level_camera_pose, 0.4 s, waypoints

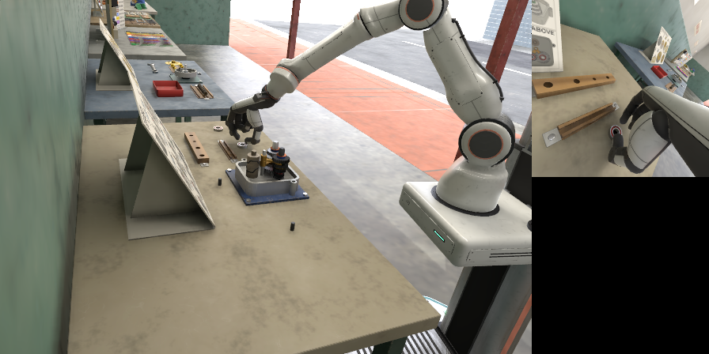R -32 516 1281, -2 100 1, -77 -2 64, 12, tips 25 43 155, 25 91 157, 9 61 105, -14 57 94, -30 56 85. Base. Camera 534, 4 45 89, 100 -9 0
R492629570498600501423498564012t500500500i500500500m500500500r500500500l500500500 B500500500

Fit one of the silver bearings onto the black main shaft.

R493634570498600501423498564024t499492500i499507500r500501499
